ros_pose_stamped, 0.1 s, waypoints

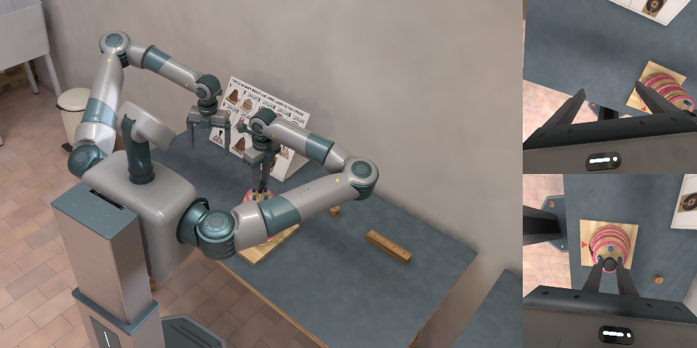R 447 -133 237, 0 0 -100, 98 -21 0, 30. L 484 114 248, 0 0 -100, 36 -93 0, 120. Base. Camera -625 -791 1410, 64 39 -67, 55 -83 4
right_pose: {position: {x: 0.4474, y: -0.1333, z: 0.2375}, orientation: {x: 0.778, y: 0.628, z: -0.001, w: 0.001}}
right_gripper: {position: 0.0298}
left_pose: {position: {x: 0.4841, y: 0.1138, z: 0.2481}, orientation: {x: -0.983, y: -0.184, z: 0.001, w: 0.000}}
left_gripper: {position: 0.1195}
base: {forward: 0.0000, left: 0.0000, turn_left: 0.000}

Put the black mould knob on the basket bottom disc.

right_pose: {position: {x: 0.4474, y: -0.1333, z: 0.2275}, orientation: {x: 0.778, y: 0.628, z: 0.000, w: 0.001}}
right_gripper: {position: 0.0200}
left_pose: {position: {x: 0.4841, y: 0.1142, z: 0.2480}, orientation: {x: -0.983, y: -0.183, z: 0.002, w: -0.001}}
base: {forward: -0.0008, left: 0.0000, turn_left: 0.000}
